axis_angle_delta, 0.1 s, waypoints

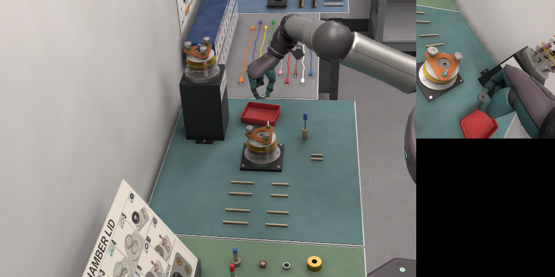R 590 -181 160, 0 0 -100, 86 52 0, 8, tips 16 29 124, 16 60 125, 7 45 62, -10 43 56, -22 42 50. Base. Camera 308 1378 1180, 23 -77 -60, -97 -23 -8

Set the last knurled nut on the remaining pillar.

position: -1.0 2.6 0.2; rotation: 0.15 0.06 -0.99 3.2; gripper: 0.0; thumb: 0.1 1.1 -0.3; index: 0.2 -1.1 -0.4; middle: 0.0 0.0 0.0; ring: 0.0 0.0 0.0; little: 0.1 -0.1 0.0
base: 0.0 0.0 0.0
